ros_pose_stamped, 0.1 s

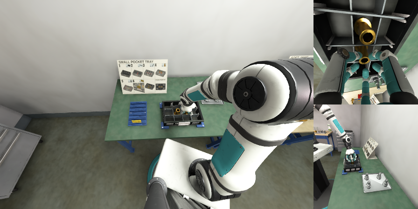R 466 136 94, 29 -15 -95, 85 -42 32, 38, tips 0 -29 146, 24 -8 146, 16 21 146, -16 21 146, -25 -8 146. Base. Camera 7 213 799, 50 19 -85, 35 -94 0
pose: {position: {x: 0.4660, y: 0.1361, z: 0.0936}, orientation: {x: 0.839, y: 0.520, z: 0.084, w: 0.140}}
gripper: {position: 0.0380}
thumb: {thumb_x: 0.0000, thumb_y: -0.0286, thumb_z: 0.1458}
index: {index_x: 0.0242, index_y: -0.0081, index_z: 0.1461}
middle: {middle_x: 0.0156, middle_y: 0.0212, middle_z: 0.1463}
ring: {ring_x: -0.0155, ring_y: 0.0209, ring_z: 0.1457}
little: {little_x: -0.0250, little_y: -0.0083, little_z: 0.1458}
base: {forward: 0.0000, left: 0.0000, turn_left: 0.000}

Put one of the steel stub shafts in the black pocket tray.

pose: {position: {x: 0.4793, y: 0.1290, z: 0.1318}, orientation: {x: 0.839, y: 0.520, z: 0.083, w: 0.140}}
gripper: {position: 0.0392}
thumb: {thumb_x: 0.0000, thumb_y: -0.0273, thumb_z: 0.1468}
index: {index_x: 0.0262, index_y: -0.0091, index_z: 0.1461}
middle: {middle_x: 0.0164, middle_y: 0.0229, middle_z: 0.1464}
ring: {ring_x: -0.0156, ring_y: 0.0220, ring_z: 0.1461}
little: {little_x: -0.0265, little_y: -0.0088, little_z: 0.1463}
base: {forward: -0.0001, left: -0.0001, turn_left: 0.000}
